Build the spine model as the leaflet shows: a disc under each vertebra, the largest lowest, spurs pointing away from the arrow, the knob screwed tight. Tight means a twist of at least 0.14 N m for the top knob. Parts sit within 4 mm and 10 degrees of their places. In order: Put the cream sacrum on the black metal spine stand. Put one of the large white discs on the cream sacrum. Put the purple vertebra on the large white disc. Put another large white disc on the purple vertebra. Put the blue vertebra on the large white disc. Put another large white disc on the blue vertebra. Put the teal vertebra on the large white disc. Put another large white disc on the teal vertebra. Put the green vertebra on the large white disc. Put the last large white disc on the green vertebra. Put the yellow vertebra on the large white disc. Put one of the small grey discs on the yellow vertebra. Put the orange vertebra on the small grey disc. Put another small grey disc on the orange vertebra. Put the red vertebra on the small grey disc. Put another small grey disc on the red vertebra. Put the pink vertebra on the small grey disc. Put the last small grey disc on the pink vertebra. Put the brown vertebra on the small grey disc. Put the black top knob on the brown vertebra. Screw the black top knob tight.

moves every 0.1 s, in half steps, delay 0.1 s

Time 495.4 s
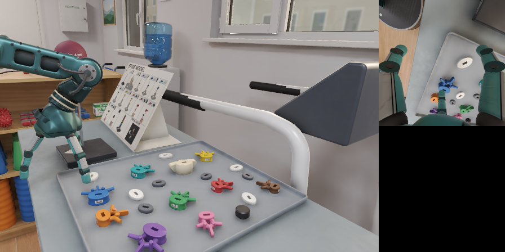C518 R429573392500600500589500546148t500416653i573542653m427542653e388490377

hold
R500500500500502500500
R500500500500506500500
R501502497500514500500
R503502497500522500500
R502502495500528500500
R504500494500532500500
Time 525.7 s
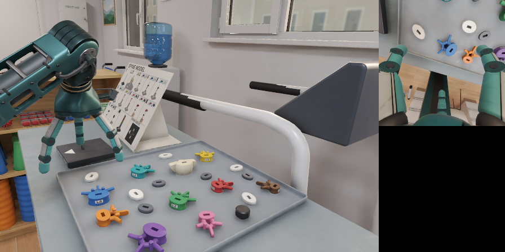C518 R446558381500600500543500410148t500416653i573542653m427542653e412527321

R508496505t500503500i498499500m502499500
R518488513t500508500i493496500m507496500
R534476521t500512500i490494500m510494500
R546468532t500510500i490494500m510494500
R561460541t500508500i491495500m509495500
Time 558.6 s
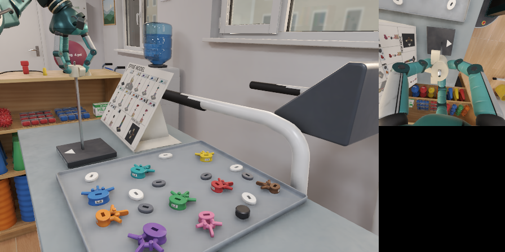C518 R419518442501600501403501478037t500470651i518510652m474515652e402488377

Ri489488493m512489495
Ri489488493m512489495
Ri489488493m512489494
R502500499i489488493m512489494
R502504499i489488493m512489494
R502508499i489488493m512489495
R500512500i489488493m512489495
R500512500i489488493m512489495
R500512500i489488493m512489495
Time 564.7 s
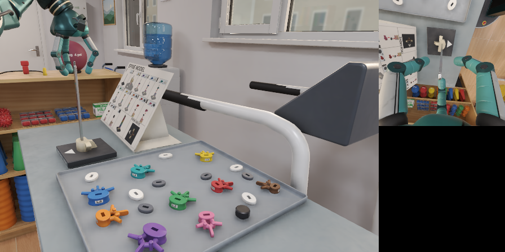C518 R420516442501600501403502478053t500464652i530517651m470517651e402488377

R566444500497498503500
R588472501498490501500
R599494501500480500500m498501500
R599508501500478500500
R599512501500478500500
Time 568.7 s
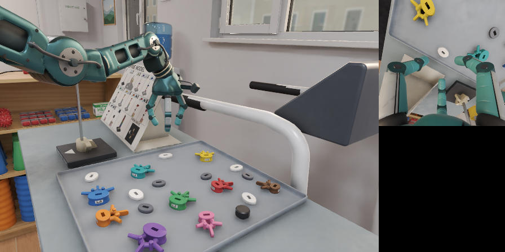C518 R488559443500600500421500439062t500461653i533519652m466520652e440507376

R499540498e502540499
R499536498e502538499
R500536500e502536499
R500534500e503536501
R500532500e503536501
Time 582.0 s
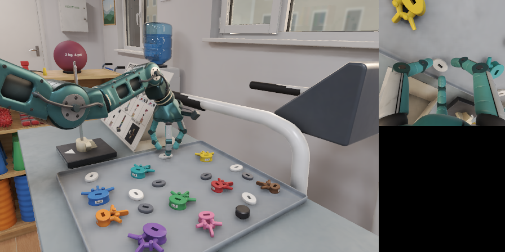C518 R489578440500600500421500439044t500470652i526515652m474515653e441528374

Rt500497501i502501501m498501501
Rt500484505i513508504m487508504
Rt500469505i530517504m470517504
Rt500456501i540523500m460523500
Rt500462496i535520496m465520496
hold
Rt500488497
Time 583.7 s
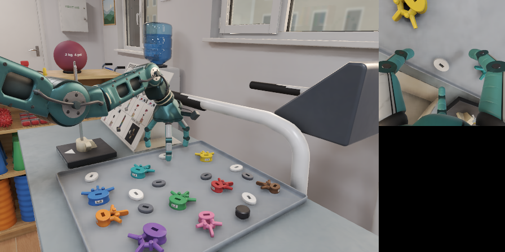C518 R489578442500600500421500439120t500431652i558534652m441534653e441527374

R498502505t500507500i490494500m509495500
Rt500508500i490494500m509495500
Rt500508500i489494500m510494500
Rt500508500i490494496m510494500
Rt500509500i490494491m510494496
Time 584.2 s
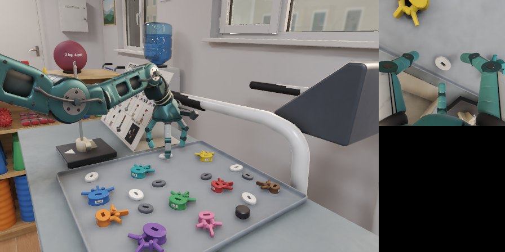C518 R488578443500600500421501439091t500441652i543525652m454527653e440526375

Rt500509500i490494486m510494490
Rt500510500i490494488m510494487
Rt500512493i496498493m509495487
Rt500512490i497498497m504498494
Rt500511487m503498497
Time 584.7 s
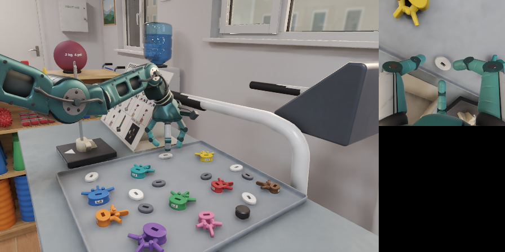C518 R488578443500600500421501439057t500456651i528516638m471517640e440526375

Rt500509493i498499499m501499499
Rt500504501i495497498m505497497
Rt500499501i499500500m501500499
Rt500501496
Rt500502495
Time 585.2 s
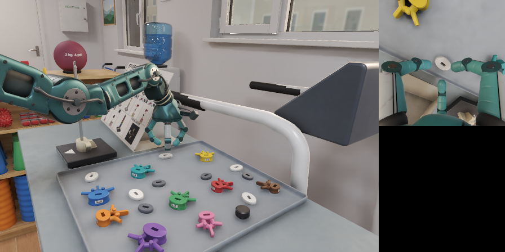C518 R488578443500600500421500439043t500467642i524514636m475514636e440526375

Rt500501498i498499499m503499499
Rt500499500i501501500m499500500
Rt500500499i499499499m501499499
Rt500501499i502501501m498501501
Rt500502499
R500502500t500499499i499500500m500500501
R500506500t500502499i499500500
R500510500
R500510500t500502500
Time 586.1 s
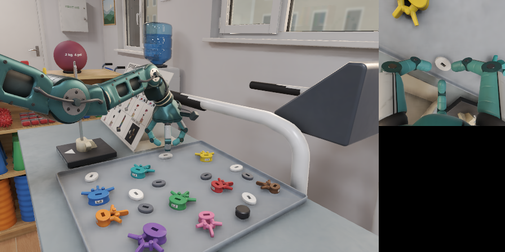C518 R488579443501600500421501439043t500469636i525514636m475515637e440526375

R500510500
R500512500
R500512500
R500512500
R500510500
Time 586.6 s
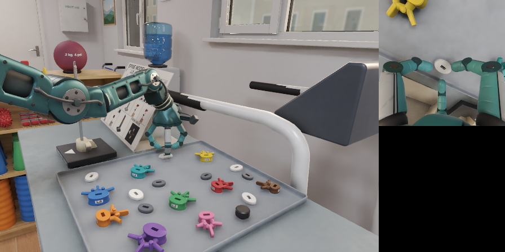C518 R488582443500600500421500439041t500471636i525514636m475515637e440526375

R500510500
R500510500
R500508500
hold
hold
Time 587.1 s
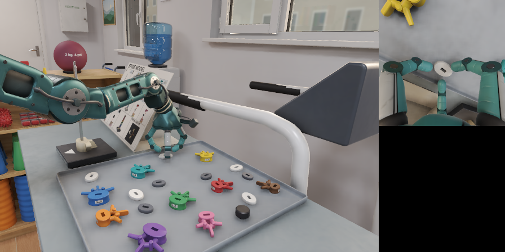C518 R488585443500600500421500439041t500471636i525514636m475515637e440526375

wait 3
R500502500
R500504500
R500504500
R500504500
hold
R500502500
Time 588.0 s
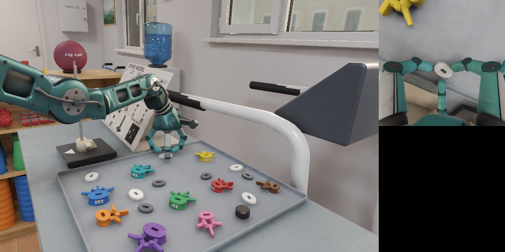C518 R488585443500600500421500439041t500471636i525514636m475515637e440526375

R500502500
R502502499
R503502497
R505502496
R506502493
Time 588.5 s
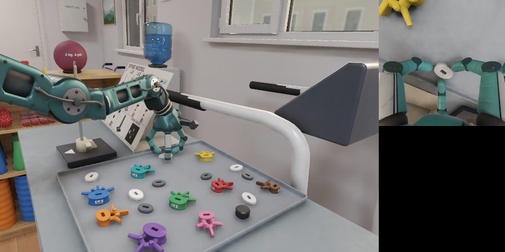C518 R489586443501600500421501439041t500471636i525514636m475515637e440526375

R507502495
R506502493
R509502495
R509502495
R507500495
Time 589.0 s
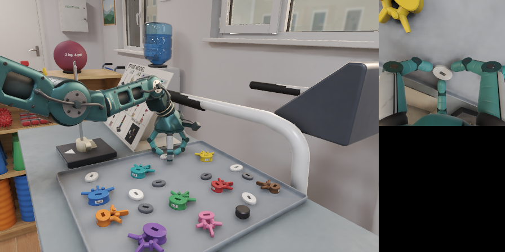C518 R490586441500600500421500439041t500471636i525514636m475515637e441527374

R506500493
R506502493
R509502495
R509502495
R507500495
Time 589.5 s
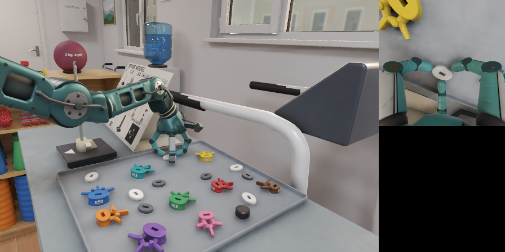C518 R492587440500600500421500439041t500471636i525514636m475515637e442527373

hold
hold
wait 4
R500502500
hold
R500502500
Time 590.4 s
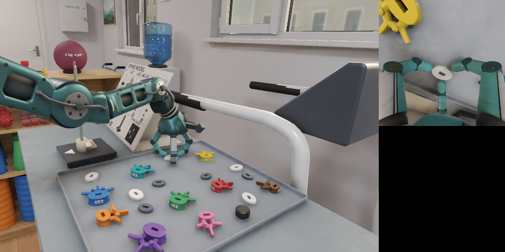C518 R493587439500600500421500439041t500471636i525514636m475515637e443527373

R500502500
R500504500
hold
R500502500
R500504500
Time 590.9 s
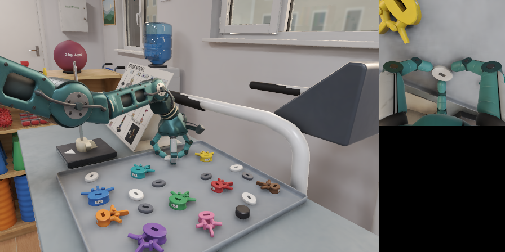C518 R493588439500600500421501439041t500471636i525514636m475515636e443527373

hold
Ri501500500
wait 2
Rt500502500i499500500m501499500
Rt500505500i496498500m504498500
hold
Rt500504500i496498500m504498500
Rt500498500i500500501m500500501
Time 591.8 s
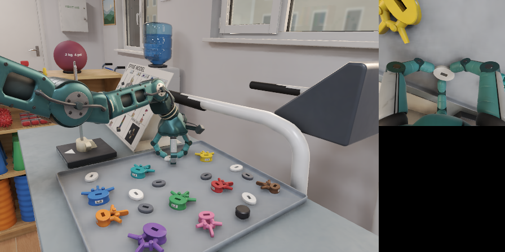C518 R493588439501600500421501439034t500475636i522513636m478513636e443527373

Rt500500499i498499499m503499499
Rt500501499i496498498m504498498
Rt500502499
Rt500503499i496497498m504498498
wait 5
R500498500
R502496499
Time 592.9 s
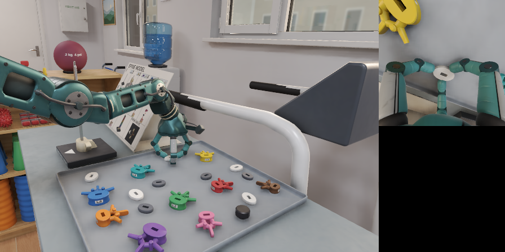C518 R493588439500600500421500439033t500475636i522513636m478513636e443527373

R502492499
R500486500
R498482501
R498482501
R500482500
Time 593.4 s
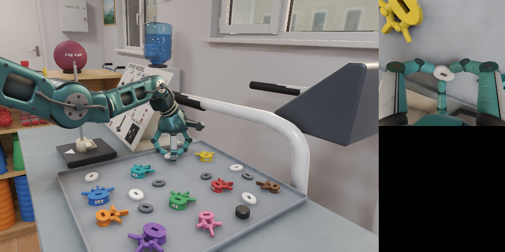C518 R493585439501600500421501439033t500475636i522513636m478513636e443527373

R500482500
R500484500
R500486500
hold
hold
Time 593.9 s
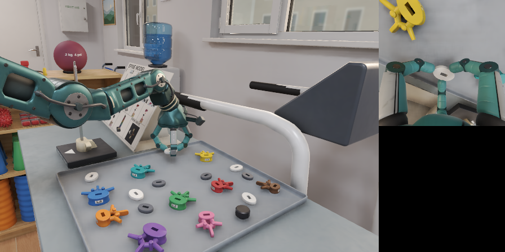C518 R493581439501600500421501439033t500475636i522513636m478513636e443527373

hold
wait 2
R500496500
R500490500e500490500
R500478500e500478500
R500468500e500466500
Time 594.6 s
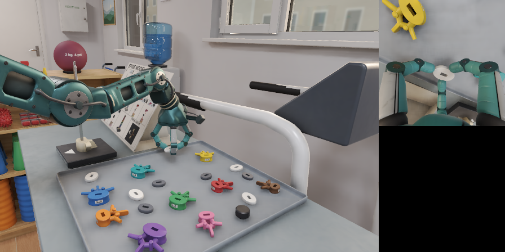C518 R493580439500600500421500439033t500475636i522513636m478513636e443527373

R500458500e500460500
R500450500e500458500
R500450500e500458500
R499454498e500458500
R500456500e500456500
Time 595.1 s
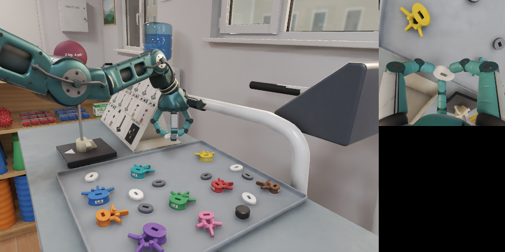C518 R493568439501600500421501439033t500475636i522513636m478513636e443516373

R500458500e500458500
R500460500e500460500
R500462500e500460500
R500460500e500460500
R502460499e500460500
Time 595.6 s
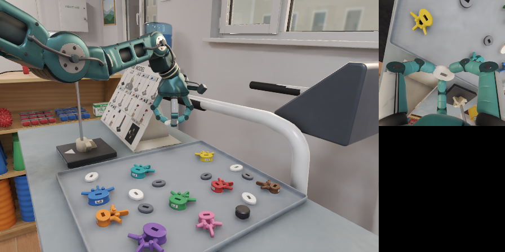C518 R493557439500600500421500439033t500475636i522513636m478513636e443505373

R500460500i496499498m505498498e500460500
R499460498i496499499m505498499e500460500
R499458498i496499499m505498499e500458500
R500458500i495499499m505498498e500456500
R500458500i495499498m505498498e500456500
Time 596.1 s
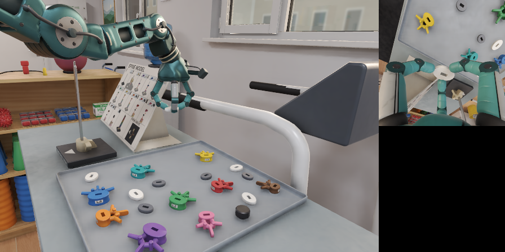C518 R493546439500600500421500439033t500475636i522513636m479512636e443495373

R500456500i495499498m505498497e500456500
R500456500i495499498m505498497e500456500
R500456500i495499498m505498497e500456500
R500458500i495499498m505498498e500456500
R500464500i495499498m505498498e500458500
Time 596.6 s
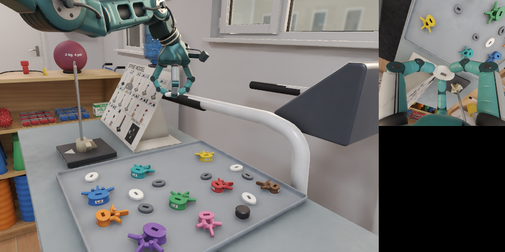C518 R493534439500600500421500439033t500475636i522513636m479512636e443483373

R500476500i495499498m505498498e500464500
R500486500i495499498m505498497e500480500
Ri495499498m505498497e500494500
Ri495499498m505498497
Ri495499498m505498498
Ri495499498m505498498
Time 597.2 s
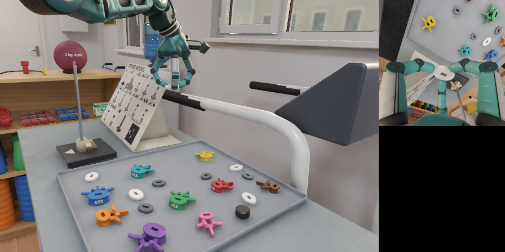C518 R493530439500600500421500439033t500475636i522513636m479512636e443476373

Ri495499498m505498498
R497498499500502500500i495499497m505498497
R495498498501508502500i495499497m505498497
R489500498500516506500i495499498m505498497
R485500499502526510500i495499498m505499498
R480500499502534512500i495499498m505499498
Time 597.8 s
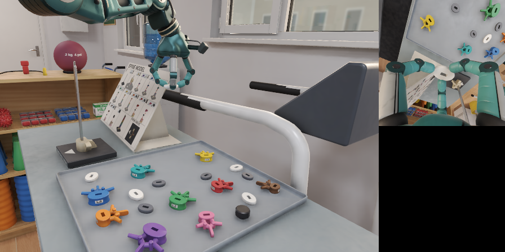C518 R492530439498600501417499444033t500475636i522513636m479512636e442476373

R480498499504538511500i495499498m505498497
R481498501504536509500i495499498m505498497
R483498500504536509500t500501499i495499498m505498497
R484498502503536507500i495499498m505499498
R486498503505538507500i495499498m505499498
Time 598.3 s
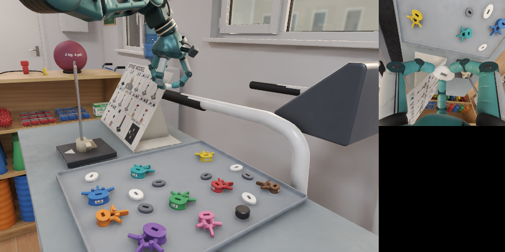C518 R487530439491599505405493470033t500475636i522513636m479512636e441475375

R485500506505538507500i495499498m505499498
R487502505507536506500i495499498m505499498
R487502505507536506500i495499498m505499498
R487502505507536506500i495499498m505499498
R489502506507536506500i495499498m505499498
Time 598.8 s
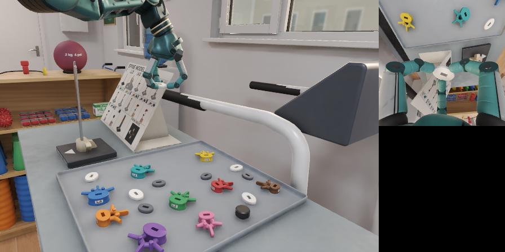C518 R483530441488598515401486506033t500475635i522513636m479512636e440475376

R489504506508538505500i495499498m505499498
R489504506508538505500i495499498m505499498
R488504507508536505500i495499498m505499498
R489504506508536505500i495499498m505499498
R489506506508536505500i495499498m505499498
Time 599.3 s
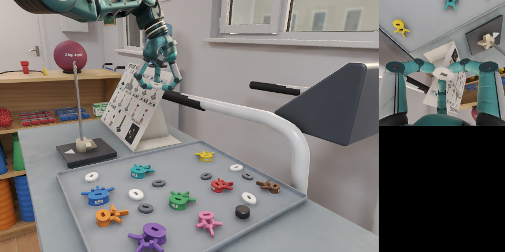C518 R480531443490596527410480538033t500475635i522513636m479512636e438475376

R490506508509536507500i495499498m505499498
R488506509511536507500t500501500i495499498m505499498
R488506507511536507500i495499498m505499498
R488508507509536507500i495499498m505499498
R489508506510534509500i495499498m505499497
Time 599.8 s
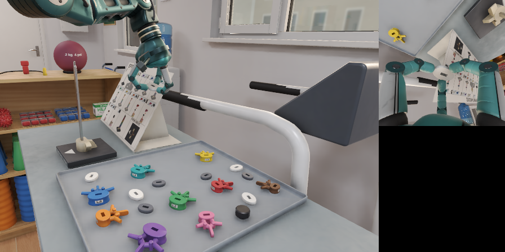C518 R478532445495593537426472561033t500475636i522513636m479512636e436477376

R488506507510534509500i495499498m505499497
R487506505510536509500i495499498m505499497
R488504507510536509500i495499498m505499498
R487504505511534511500i495499498m505499498
R485504506511534511500i495499498m505499498
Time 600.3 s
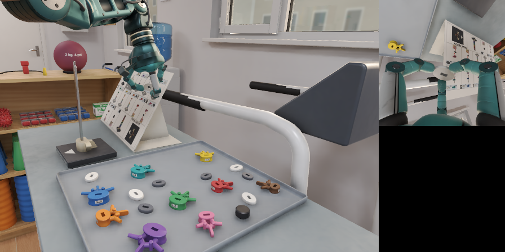C518 R474534447503588547455460580033t500475636i522513636m478512636e435479375

R485504506509534512500i495499498m505499498
R486502508509534514500i495499498m505499498
R486500508509534514500i495499498m505499498
R486500508509534514500i495499498m505499498
R486498508508534514500i495499498m505499498
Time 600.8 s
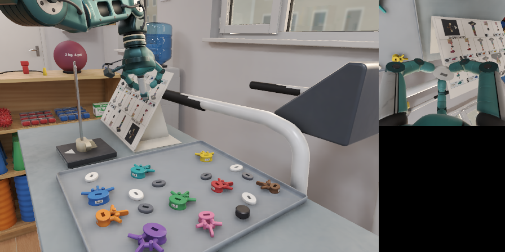C518 R471535449510585553486449585033t500475636i522513636m478512636e434481375

R484496508508534516500i495499498m505499498
R484494508508534516500i495499498m505499498
R484492508508534516500i495499498m505499498
R484490508506532517500i495499498m505499498
R482490509506532517500i495499498m505499498
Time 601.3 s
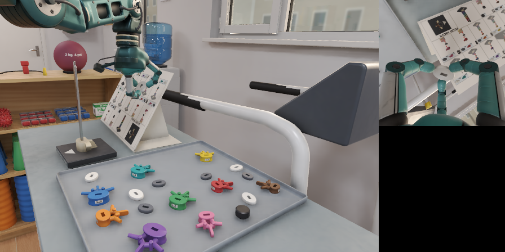C518 R467533451515582555520443580033t500475636i522512636m478512636e433482375

R482486509507532519500i495499498m505499498
R482484509505532519500i495499498m505499498
R482482509503532520500i495499498m505499498
R481480512503532520500i495499498m505499498
R481478512503534518500i495499498m505499498
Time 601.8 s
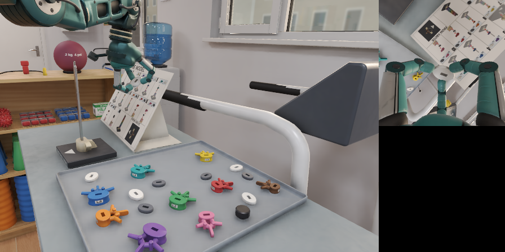C518 R463530454518582554549445568033t500475636i522512636m478512636e433481375

R480476510503534518500i495499498m505499498
R479474508501532519500i495499498m505499498
R479472508501532519500i495499498m505499498
R479470508499532520500i495499498m505499498
R479470506499532520500i495499498m505499498
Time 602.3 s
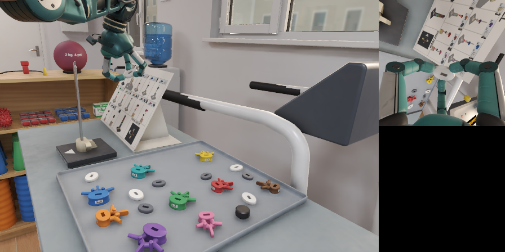C518 R457523456520585549578456545033t500475636i522512636m478512636e432479377

R478470504499532520500i495499498m505499498
R475470503496534519500i495499498m505499498
R475470501494534519500i495499498m505499498
R477472500494532517500i495499498m505499498
R478474498493534515500i495499498m505499498
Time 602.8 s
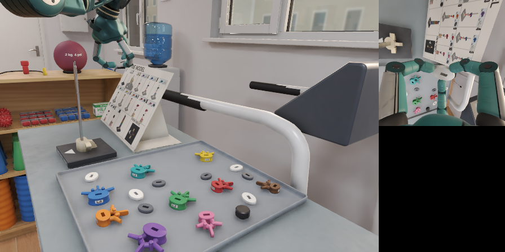C518 R450515457518590541594472519033t500475636i522512636m478512636e431477379

R475474497493534515500i495499498m505499498
R474476493493534515500i495499498m505499498
R473478491492534514500i495499498m505499498
R472482489490534512500i495499498m505499498
R470484488490534512500i495499498m505499498
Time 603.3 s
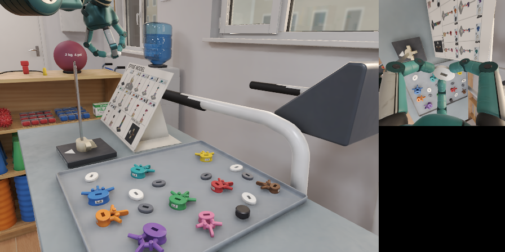C518 R444509455517594529598486490033t500475636i522512636m478512636e429476380

R469484486492536512500i495499498m505499498
R470488484491536510500i495499498m505499498
R472490483489536511500i495499498m505499498
R468492484489536511500i495499498m505499498
R468494482491536510500i495499498m505499498
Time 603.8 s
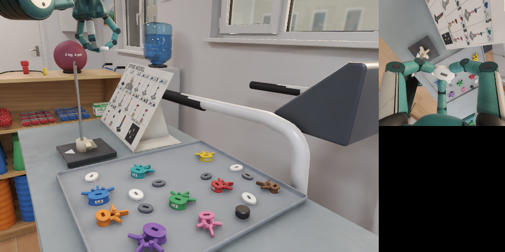C518 R436506451514598515591493460033t500475636i522512636m478512636e425478380

R468496482493536511500i495499498m505499498
R466496483493536511500i495499498m506499498
R466496483493536511500i495499498m506499498
R465498481493536511500i495499498m505499498
R463500482493536511500i495499498m505499498
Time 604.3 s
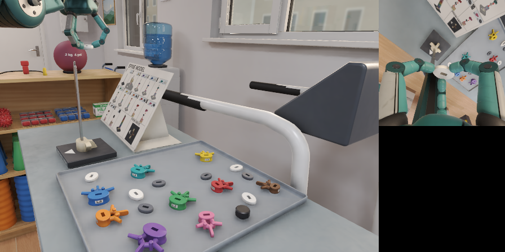C518 R427504447507600505574498432033t500475636i522512636m479512636e421482379

R467498487495530510500i495499498m505499498
R477498491497520508500i495499498m505499498
R488498496500510504500i495499498m506499497
R496500500501504502500i495500498m506499497
R500500500i495500498m506499497
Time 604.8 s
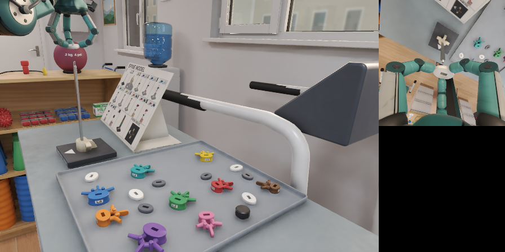C518 R419504444500600501556501417033t500475636i522512636m479512636e417486377

Ri495499498m505499497
Ri495499498m505499497
Ri495499498m505499498
Ri495500498m505499498
Ri495500498m505499498
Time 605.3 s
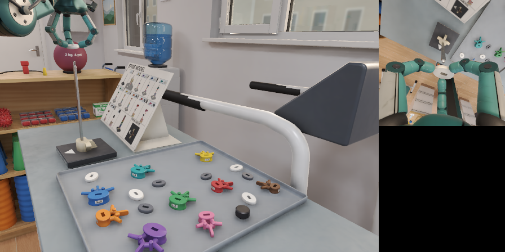C518 R419504444499600501556501417033t500475636i522512636m478512636e417486377

Ri495500498m506499497
Ri495500498m506499497
Ri495500498m506499497
R500502500498500501500i495499498m506499497
R500508500496500501500i495499498m505499498
R500514500494500500500i495499498m505499498
R500522500490498502500i495500498m506499498
R500528500489498504500i495500498m506499497
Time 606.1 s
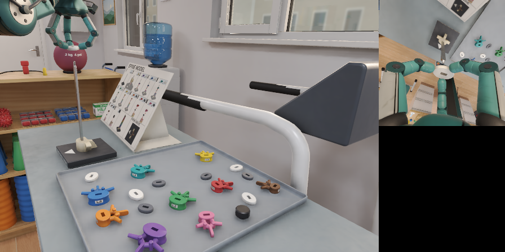C518 R419506443499600498556499417033t500475636i522512636m478512636e418485377

R501530502487498505500i495500498m506499497
R501524502489498504500i495499498m505499497
R500518500493498503500i495499498m505499497
R499510498i495499498m505499497
Ri495500498m505499497
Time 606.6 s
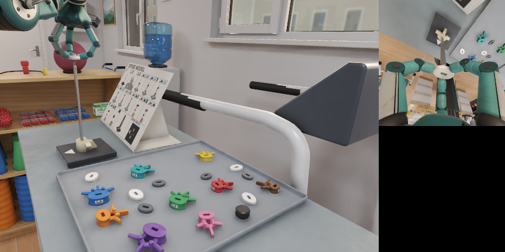C518 R419512443496599488558492419033t500475636i522512636m479512636e418483379

R500500500i495500498m505499498
Ri495499498m506499498
Ri495499498m506499498
Ri495500498m506499497
Ri495499498m506499497
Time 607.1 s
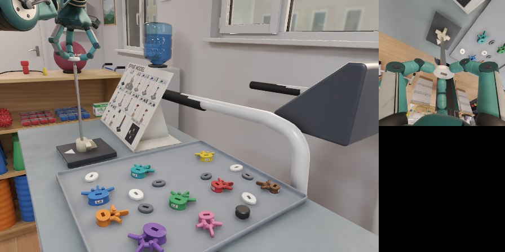C518 R419513443496599488558492419033t500475636i522512636m479512636e418483379

Ri495499498m505499497
Ri495499498m505499497
R499500498i495499498m505499497
R499502498i495499498m505499497
R499504498i495499498m506499497
R500504500i495499498m506499497
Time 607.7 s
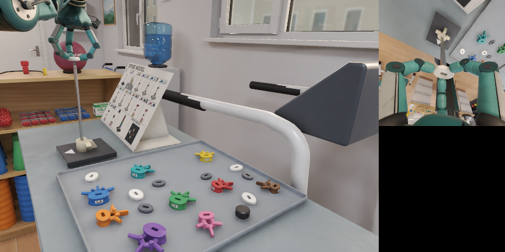C518 R419513443496599488558492419033t500475636i522512636m479512636e418484378

R500504500i495499498m505499498
R500504500497500499500i495499498m505499498
Ri495499498m505499497
R499504498500500500500i495499498m506499497
R500500500i495499498m506499497
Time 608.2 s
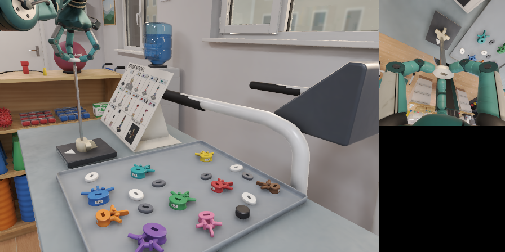C518 R419514443496599487558491419033t500475636i522512636m479512636e418483379

Ri495500499m506499498
Ri495499498m505499498
Ri495499498m505499498
Ri495499497m506499497
Ri495499498m506499498
